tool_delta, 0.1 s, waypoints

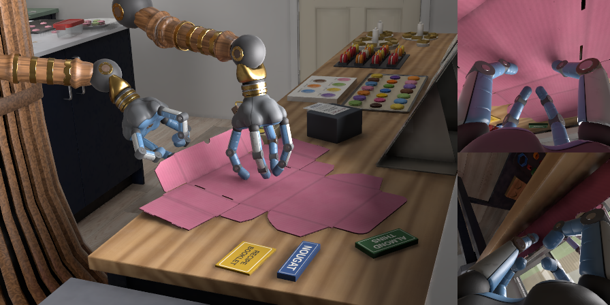R -146 547 1487, 63 67 -39, 57 -74 -35, 14, tips 0 1 178, 35 0 132, 0 34 132, -34 0 132. L 66 575 1458, 12 97 -21, 30 17 94, 63, tips 0 63 180, 56 -2 179, 0 -20 179, -19 0 179. Base. Camera 1411, -2 34 94, 100 5 0

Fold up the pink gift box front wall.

R500512511500500499487t500506497i500500500m500500500r500500500 L504502507502499499502t500502499i503503501m500500500r500500500 B500500500
